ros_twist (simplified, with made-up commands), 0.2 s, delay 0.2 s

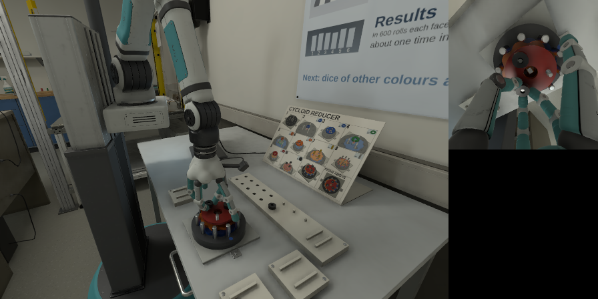R 243 -359 85, 0 0 -100, -97 -25 0, 18, tips 0 -17 146, 92 -30 144, 10 14 146, -11 14 145, -89 -29 145. Base. Camera 162 -834 436, 25 90 -37, 96 -28 -3

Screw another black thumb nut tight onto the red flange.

twist: {linear: {x: 0.000, y: 0.000, z: 0.000}, angular: {x: 0.00, y: 0.00, z: -1.89}}
gripper: {position: 0.004}
thumb: {thumb_x: 0.000, thumb_y: -0.028, thumb_z: 0.021}
index: {index_x: 0.000, index_y: 0.000, index_z: 0.000}
middle: {middle_x: 0.017, middle_y: 0.023, middle_z: 0.015}
ring: {ring_x: -0.017, ring_y: 0.025, ring_z: 0.016}
little: {little_x: 0.000, little_y: 0.000, little_z: 0.000}
cmd_vel: {linear: {x: 0.000, y: 0.000}, angular: {z: 0.00}}
